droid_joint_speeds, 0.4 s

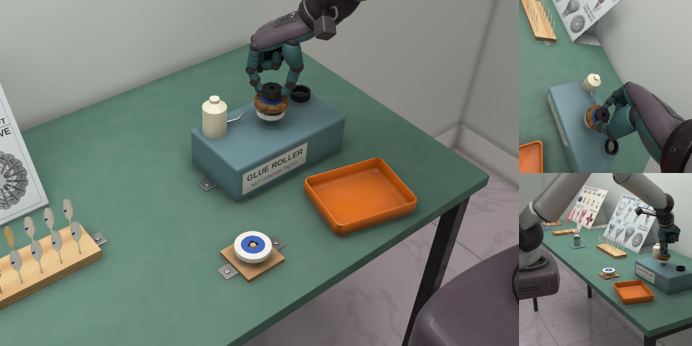R joints 35 45 46 92 -5 28 -47, 613 61 146, -1 0 -100, 71 70 0, 16, tips 16 25 124, 15 68 126, 7 45 63, -10 42 56, -22 42 51. Torso joints 630. Camera -166 581 791, 63 -41 -66, -51 -86 4

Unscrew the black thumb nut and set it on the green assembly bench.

[0.05, 0.41, 0.32, -0.47, -0.16, 0.82, -0.86, 0.99, -0.004, -0.002, 0.002, 0.000, 0.000, 0.000, 0.000, 0.000, 0.000, 0.000, 0.000, 0.000, -0.002, 0.002, -0.005, 0.000]
